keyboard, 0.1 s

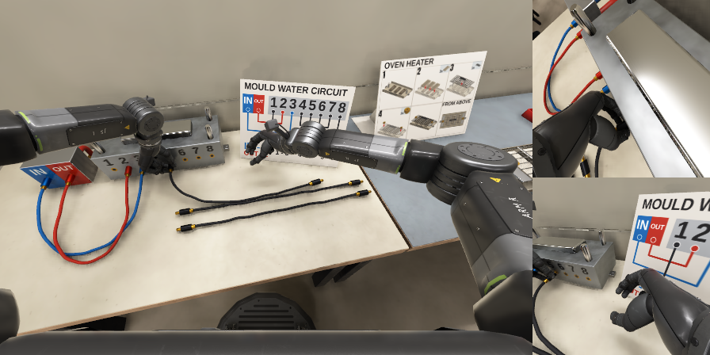R -46 497 469, -63 77 -12, -19 0 98, 34, tips 14 23 125, 24 71 125, 6 72 125, -10 40 66, -21 39 60. L -323 533 458, 38 91 17, 90 -40 19, 13, tips 15 -33 124, 24 -61 126, 6 -61 125, -10 -43 56, -22 -42 51. Base. Head 0 52. Camera 588, 0 79 61, 100 0 0

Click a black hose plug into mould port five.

R> x1 L> w2 x13
